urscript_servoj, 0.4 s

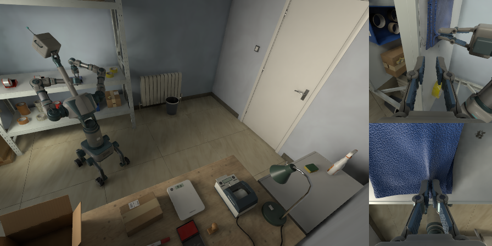R joints 147 44 -97 84 -69 107 -111, 579 -274 932, 2 0 -100, -45 -89 -1, 4. L joints 146 -4 -81 112 -121 84 4, 441 -216 965, 77 -44 -46, 40 -23 89, 20. Torso joints 82. Base. Camera -1527 640 1941, 39 -67 -63, -82 -56 9
servoj([2.5606, 0.7695, -1.6932, 1.4707, -1.2019, 1.8719, -1.9449]) # right
rq_move(243) # right
servoj([2.5512, -0.0724, -1.4175, 1.9521, -2.1096, 1.4656, 0.0736]) # left
rq_move(201) # left
set_torso([0.082])
set_base([0.000, 0.000, 0.0000])

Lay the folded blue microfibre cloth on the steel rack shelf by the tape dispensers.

servoj([2.5630, 0.7701, -1.6933, 1.4875, -1.1935, 1.8687, -1.8876]) # right
rq_move(240) # right
